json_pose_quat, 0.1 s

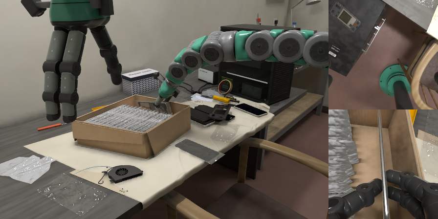R 956 9 105, 59 -9 -80, 14 -97 21, 0, tips 0 -8 143, 12 10 146, -12 9 145. L 531 554 401, 0 0 -100, 46 -89 0, 126, tips 0 75 145, 12 -74 147, -12 -74 147. Camera 201 745 520, 65 -66 -38, -72 -69 -3
{"right": {"position": [0.956, 0.009, 0.105], "rotation": [0.078, 0.943, 0.098, 0.307], "gripper": 0.000, "thumb": [0.000, -0.008, 0.143], "index": [0.012, 0.010, 0.146], "middle": [-0.012, 0.009, 0.145]}, "left": {"position": [0.531, 0.554, 0.401], "rotation": [0.000, 0.972, 0.235, -0.002], "gripper": 0.126, "thumb": [0.000, 0.075, 0.145], "index": [0.012, -0.074, 0.147], "middle": [-0.012, -0.074, 0.147]}}

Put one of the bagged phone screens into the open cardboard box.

{"right": {"position": [0.956, 0.009, 0.104], "rotation": [0.078, 0.943, 0.098, 0.308], "thumb": [0.000, -0.006, 0.142], "index": [0.012, 0.007, 0.144], "middle": [-0.012, 0.007, 0.144]}, "left": {"position": [0.531, 0.555, 0.401]}}
